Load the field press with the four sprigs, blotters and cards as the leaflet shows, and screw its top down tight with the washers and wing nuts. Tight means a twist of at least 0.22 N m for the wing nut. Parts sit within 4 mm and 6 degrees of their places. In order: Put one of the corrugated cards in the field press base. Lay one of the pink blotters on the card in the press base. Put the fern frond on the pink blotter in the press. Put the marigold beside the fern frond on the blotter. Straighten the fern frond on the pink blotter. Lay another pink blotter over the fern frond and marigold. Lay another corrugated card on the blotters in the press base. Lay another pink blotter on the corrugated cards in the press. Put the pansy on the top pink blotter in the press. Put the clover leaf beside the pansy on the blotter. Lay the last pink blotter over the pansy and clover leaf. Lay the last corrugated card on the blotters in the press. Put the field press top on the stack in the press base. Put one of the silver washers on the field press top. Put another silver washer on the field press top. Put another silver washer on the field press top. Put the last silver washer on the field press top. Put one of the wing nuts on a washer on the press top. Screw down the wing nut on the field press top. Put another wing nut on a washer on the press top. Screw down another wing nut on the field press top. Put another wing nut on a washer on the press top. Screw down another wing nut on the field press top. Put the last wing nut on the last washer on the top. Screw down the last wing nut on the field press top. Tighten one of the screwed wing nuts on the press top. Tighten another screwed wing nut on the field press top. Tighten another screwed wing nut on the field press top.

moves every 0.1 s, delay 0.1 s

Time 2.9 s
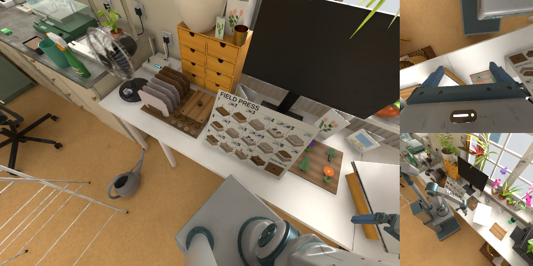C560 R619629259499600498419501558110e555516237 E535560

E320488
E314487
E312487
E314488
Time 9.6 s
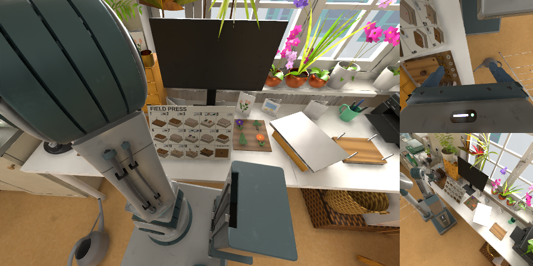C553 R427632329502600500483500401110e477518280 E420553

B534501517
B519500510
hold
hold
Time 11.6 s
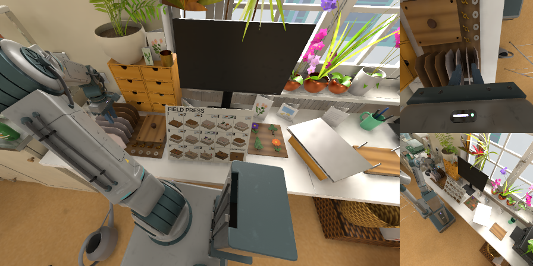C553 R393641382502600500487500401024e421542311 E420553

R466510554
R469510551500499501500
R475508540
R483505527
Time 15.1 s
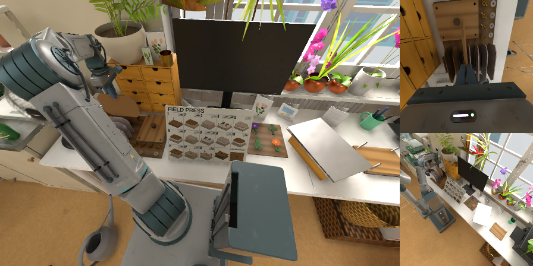C553 R403621393501600501489501401003e429538314 E420553

R531511443
R530514441
R530515440
R529514441
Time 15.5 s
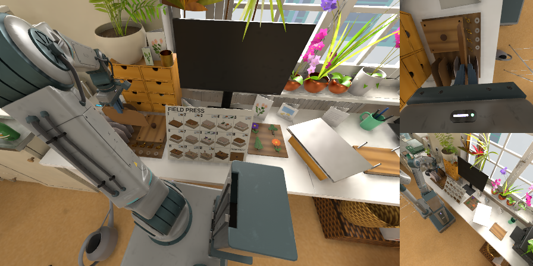C553 R414625373501600502489502401005e438528300 E420553

R522511455
R516507470
R508504485
hold
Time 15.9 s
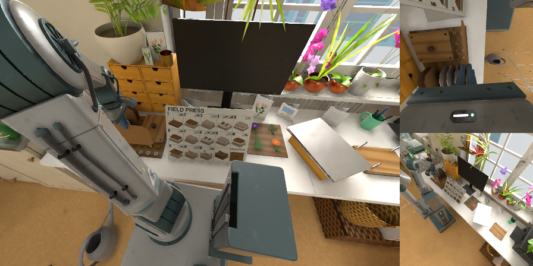C553 R423629356502600501489501401003e451522291 E420553

hold
hold
hold
B496500500
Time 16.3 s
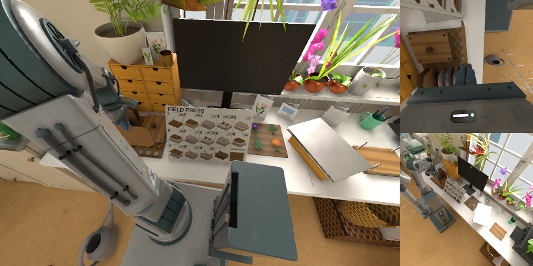C553 R423630355502600500489500401003e452522290 E420553

B489500500
B479500499
B471500499
B463500499
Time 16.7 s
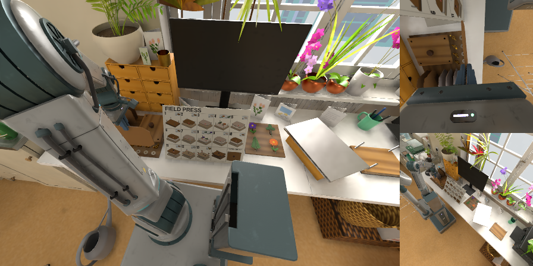C553 R423630355502600500489500401003e450522290 E420553

B456500499
B449500499
B443500499
B437500500
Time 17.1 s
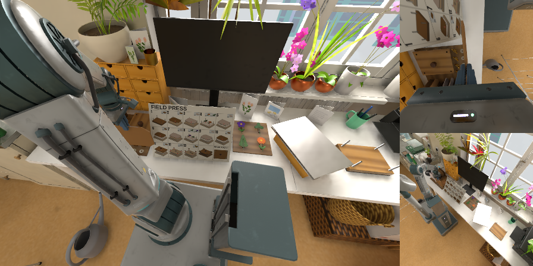C553 R423630355502600500489500401003e449522291 E420553

B433500500
B430500501
B428500501
B426500501
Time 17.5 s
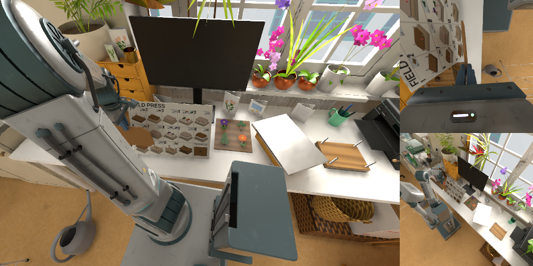C553 R423630355502600500489500401003e448522291 E420553

B425500501
B426500501
B428500501
B431500501
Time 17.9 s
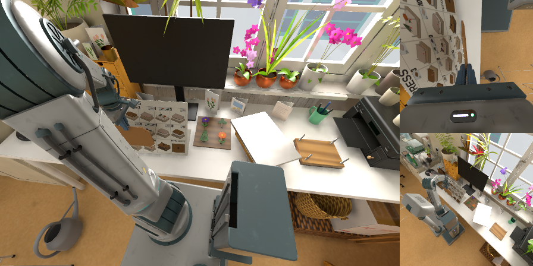C553 R423629356502600500489500401003e448522291 E420553

B434500501
B439500501
B445500501
B451500500
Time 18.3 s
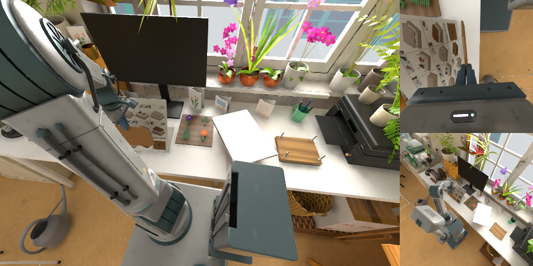C553 R423629356502600500489500401003e448522291 E420553

B458500500
B465500500
B474500501
B482500500
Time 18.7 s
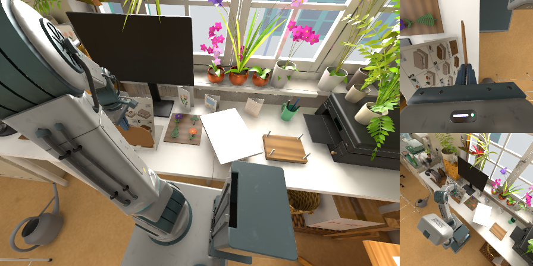C553 R423629355502600500489500401003e450522290 E420553

B491500500
hold
hold
hold
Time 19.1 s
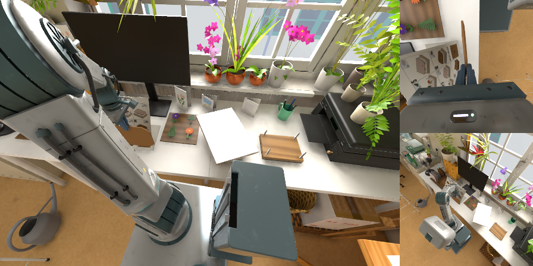C553 R423630355502600500489500401003e452522290 E420553

hold
R502499501
R512496505500501500500
R527492510
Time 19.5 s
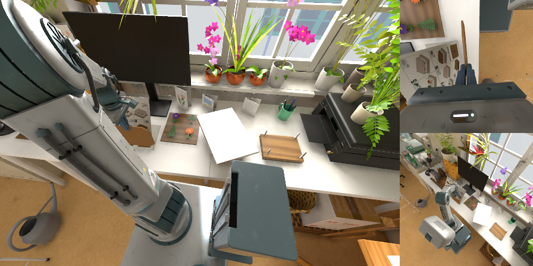C553 R423629356502600500489500401003e452522290 E420553

R544488517501503500500
R556485521501504500500
R564483523502507500500
R568483523502510499500
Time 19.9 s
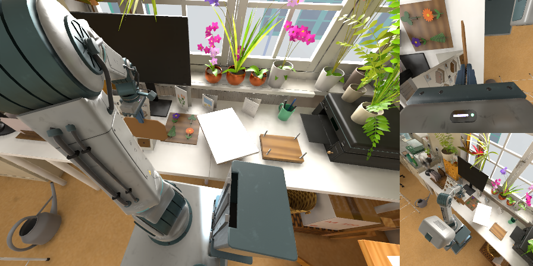C553 R446623364501600502483502401003e461520290 E420553

R568485521503513499500
R567488520504516499500
R569489518505519500500
R571490517506523501500
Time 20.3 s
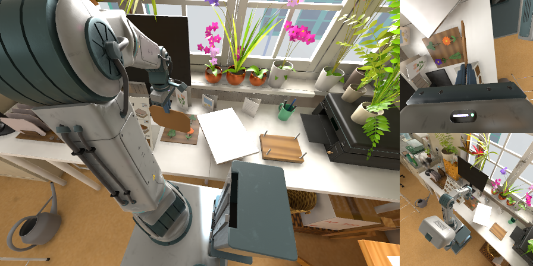C553 R470618371502600505465506406003e465520291 E420553

R572494515507527501500
R570498513508530502500
R567501510509532503500
R564503507510533504500
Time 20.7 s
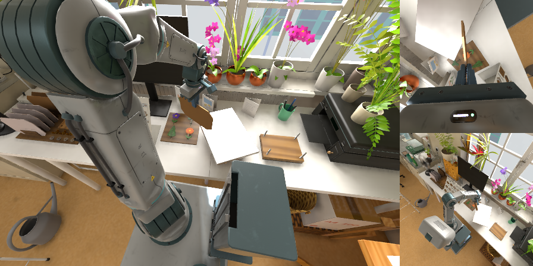C553 R499616377503599514432513428003e466521295 E420553

R561504505510534506500
R559505504510534507500e504508527
R559505504510533508500
R559504504510533509500
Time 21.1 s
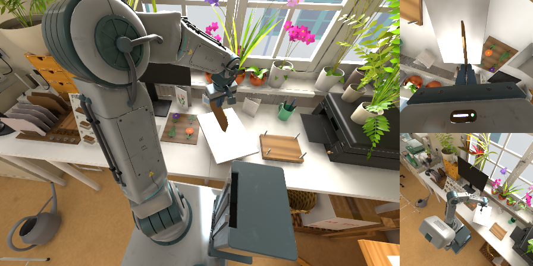C553 R524618379504596526405512470003e468523305 E420553

R560504502510533510500
R560505502510532511500
R559505504510531512500
R558505505510531513500
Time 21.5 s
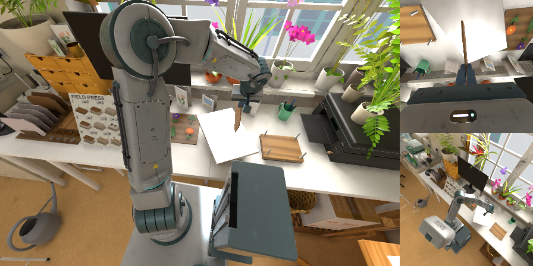C553 R548620380504593538402497517003e476528317 E420553

R557506503510531513500
R556506499511531514500e535521523
R554508493511530516500
R552510487511529517500
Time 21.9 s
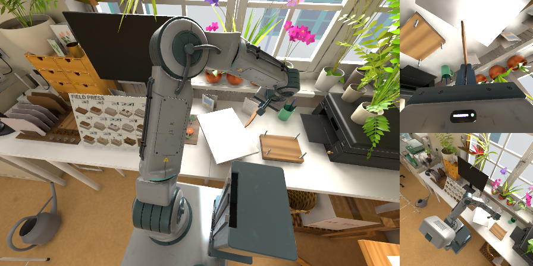C553 R571623381505587548421474556003e489537329 E420553

R550513480511529517500
R548515475511528518500
R546517470511528519500
R544520466512527520500
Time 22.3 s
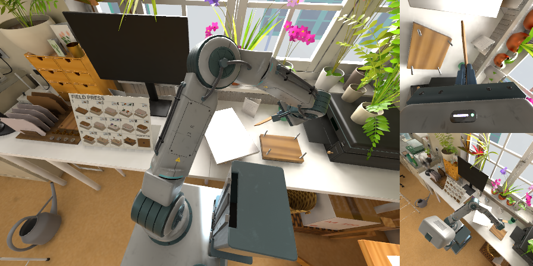C553 R592629373505580559460447575003e507545332 E420553

R540526464514524519500
R534532466515520517500e547528488
R525539473516514513500
R516544481517508507500
